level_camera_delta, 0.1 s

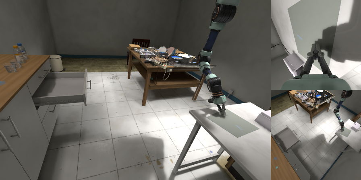R 682 528 670, 32 76 -56, -38 65 66, 0. Base. Camera 1368, 5 51 86, 99 -11 0

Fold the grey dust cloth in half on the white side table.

R486501525500509500501 B500500500
